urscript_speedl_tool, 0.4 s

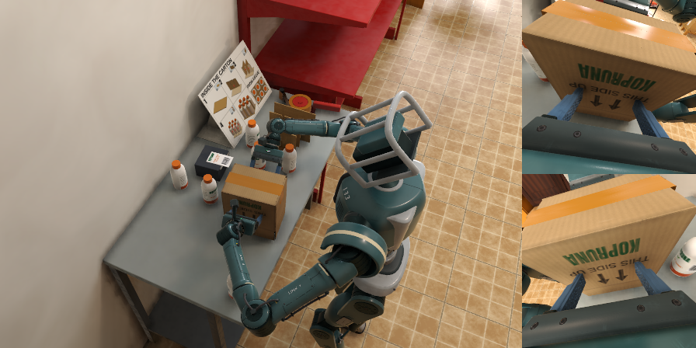R -11 1412 1116, -26 58 -77, -95 0 32, 88. L -65 1413 953, 26 58 78, 95 0 -31, 88. Base. Camera 2432, -1 78 63, 100 1 0

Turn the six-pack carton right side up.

speedl(in_tool([0.011, -0.004, -0.010, 0.00, 0.00, 0.00]), a=5) # right
rq_move(52) # right
speedl(in_tool([0.015, 0.001, -0.010, 0.00, 0.00, 0.00]), a=5) # left
rq_move(51) # left
set_base([0.000, 0.000, 0.000])
